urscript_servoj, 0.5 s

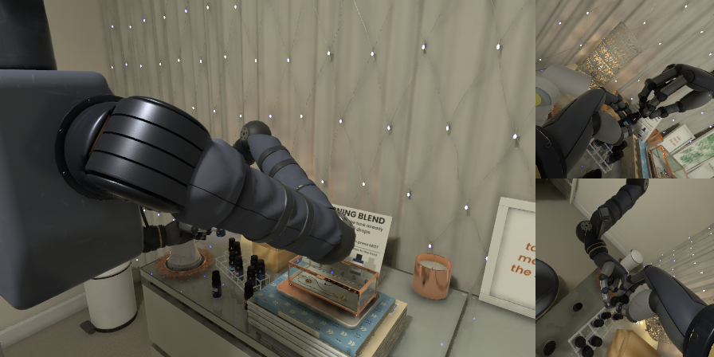R joints 54 18 -53 103 76 -84 -27, 442 38 225, 1 1 -100, -10 99 0, 12, tips 14 32 124, 24 57 125, 6 61 125, -10 43 56, -22 42 51. L joints 49 47 -110 118 115 64 26, 441 50 173, 43 -90 -2, -90 -43 -1, 18, tips 15 -30 124, 24 -63 125, 7 -64 125, -10 -43 56, -22 -42 51. Torso joints 751. Base. Camera -145 -527 545, 78 55 -28, 57 -82 -1
servoj([0.9399, 0.3195, -0.9260, 1.8002, 1.3207, -1.4646, -0.4731]) # right
rq_move(224) # right
set_thumb([0.014, 0.032, 0.124]) # right
set_index([0.024, 0.057, 0.125]) # right
set_middle([0.006, 0.061, 0.125]) # right
set_ring([-0.010, 0.043, 0.056]) # right
set_little([-0.022, 0.042, 0.051]) # right
servoj([0.8604, 0.8261, -1.9258, 2.0652, 2.0057, 1.1191, 0.4545]) # left
rq_move(206) # left
set_thumb([0.015, -0.030, 0.124]) # left
set_index([0.024, -0.063, 0.125]) # left
set_middle([0.007, -0.064, 0.125]) # left
set_ring([-0.010, -0.043, 0.056]) # left
set_little([-0.022, -0.042, 0.051]) # left
set_torso([0.751])
set_base([0.000, 0.000, 0.0000])

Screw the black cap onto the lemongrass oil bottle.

servoj([0.9401, 0.3180, -0.9279, 1.8040, 1.3187, -1.4661, -0.4670]) # right
rq_move(255) # right
set_thumb([0.016, 0.057, 0.114]) # right
set_index([0.022, 0.048, 0.122]) # right
set_middle([0.005, 0.046, 0.118]) # right
set_little([-0.021, 0.041, 0.052]) # right
servoj([0.8606, 0.8267, -1.9253, 2.0664, 2.0052, 1.1195, 0.4545]) # left
rq_move(247) # left
set_thumb([0.018, -0.055, 0.115]) # left
set_index([0.022, -0.051, 0.121]) # left
set_middle([0.006, -0.052, 0.121]) # left
set_little([-0.021, -0.041, 0.052]) # left
set_base([0.000, 0.000, 0.0004])
